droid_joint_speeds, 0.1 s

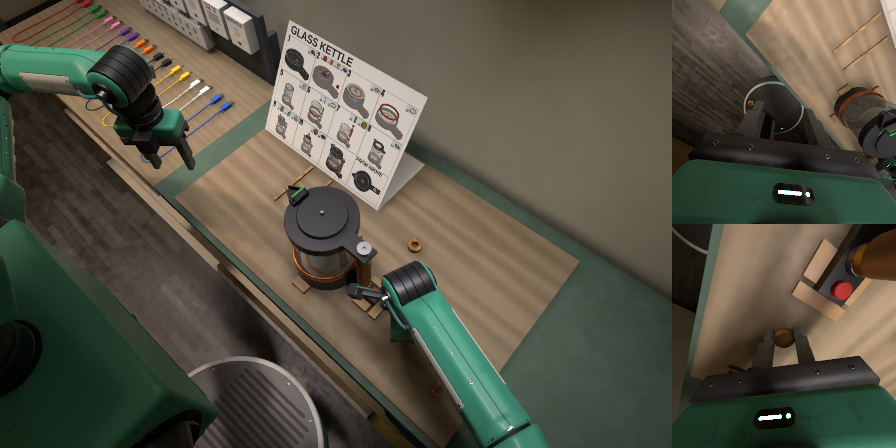R joints 71 54 -89 120 -107 83 118, 474 -235 43, 0 0 -100, 79 61 0, 29. L joints 96 66 -77 136 -75 100 -73, 386 270 273, 0 -1 -100, 59 -81 1, 59. Torso joints 623. Base. Camera 217 -350 916, 35 37 -86, 65 -75 -6

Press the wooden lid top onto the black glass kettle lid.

[0.11, 0.02, 0.08, 0.05, 0.14, 0.12, 0.00, 0.79, 0.00, 0.00, 0.00, 0.00, 0.00, 0.00, 0.00, 0.46, 0.000, 0.000, 0.000, 0.00]
